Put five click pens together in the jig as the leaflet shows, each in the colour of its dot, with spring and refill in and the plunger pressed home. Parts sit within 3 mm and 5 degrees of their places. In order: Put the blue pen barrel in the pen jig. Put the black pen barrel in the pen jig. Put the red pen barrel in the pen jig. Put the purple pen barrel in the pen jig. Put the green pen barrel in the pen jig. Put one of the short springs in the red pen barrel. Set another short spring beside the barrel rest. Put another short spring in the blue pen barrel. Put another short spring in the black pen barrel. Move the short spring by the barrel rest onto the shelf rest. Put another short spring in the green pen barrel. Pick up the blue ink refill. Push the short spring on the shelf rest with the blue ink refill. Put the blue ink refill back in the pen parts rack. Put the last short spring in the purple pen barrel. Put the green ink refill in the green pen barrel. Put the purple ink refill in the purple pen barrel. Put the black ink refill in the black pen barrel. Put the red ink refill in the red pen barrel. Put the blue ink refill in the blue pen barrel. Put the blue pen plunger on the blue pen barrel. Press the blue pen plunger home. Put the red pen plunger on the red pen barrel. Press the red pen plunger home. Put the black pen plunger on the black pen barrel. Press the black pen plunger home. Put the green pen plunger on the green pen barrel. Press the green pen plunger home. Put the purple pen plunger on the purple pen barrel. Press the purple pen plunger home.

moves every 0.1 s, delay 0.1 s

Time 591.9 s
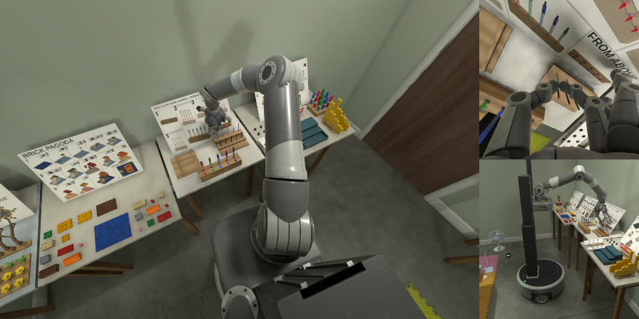C558 R467704429498599513546489588000t500487675i530601674m500509678r470601673e528578365 E480558

R501479499
R500474499
R500472499e505486493
R499471497e506485492
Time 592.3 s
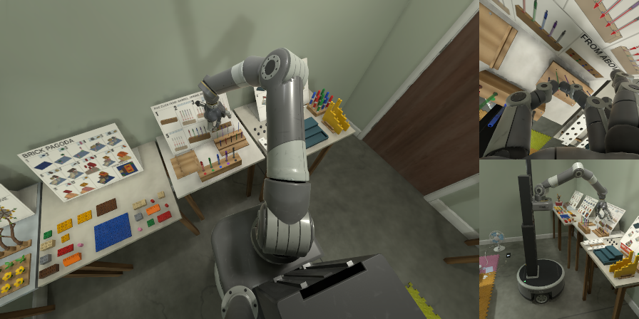C558 R467693429498599514546489588000t500487675i530601674m500509678r470601673e529573363 E480558

R500473493
R499475489
R498476486
R497477484499500500500
